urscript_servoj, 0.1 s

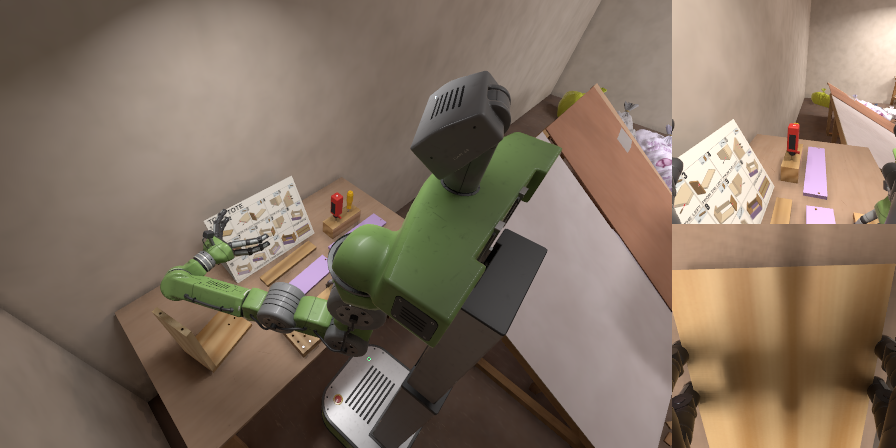R joints -33 -20 13 100 38 -116 -104, 300 -58 22, -2 -2 -100, -100 9 2, 126, tips 19 -76 144, 18 74 145, -18 75 146, -18 -76 145. L joints 24 4 72 14 142 -137 51, 558 145 411, 11 -99 1, -99 -11 0, 126, tips 18 88 138, 18 -88 138, -18 -88 138, -18 88 137. Torso joints 839. Base. Camera -72 484 1158, 42 -53 -74, -76 -65 3
servoj([-0.5746, -0.3449, 0.2193, 1.7446, 0.6630, -2.0183, -1.8087]) # right
rq_move(0) # right
set_thumb([0.019, -0.076, 0.144]) # right
set_index([0.018, 0.074, 0.145]) # right
set_middle([-0.018, 0.075, 0.146]) # right
set_ring([-0.018, -0.076, 0.145]) # right
servoj([0.4128, 0.0675, 1.2534, 0.2396, 2.4761, -2.3880, 0.8913]) # left
rq_move(0) # left
set_thumb([0.018, 0.088, 0.138]) # left
set_index([0.018, -0.088, 0.138]) # left
set_middle([-0.018, -0.088, 0.138]) # left
set_ring([-0.018, 0.088, 0.137]) # left
set_torso([0.839])
set_base([0.000, 0.000, 0.0000])

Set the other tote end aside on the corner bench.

servoj([-0.5715, -0.3412, 0.2041, 1.7316, 0.6411, -1.9748, -1.8307]) # right
rq_move(13) # right
set_thumb([0.019, -0.053, 0.150]) # right
set_index([0.018, 0.030, 0.151]) # right
set_middle([-0.018, 0.030, 0.152]) # right
set_ring([-0.018, -0.029, 0.152]) # right
servoj([0.4131, 0.0675, 1.2532, 0.2393, 2.4772, -2.3891, 0.8916]) # left
set_index([0.018, -0.089, 0.137]) # left
set_base([0.000, 0.000, -0.0001])
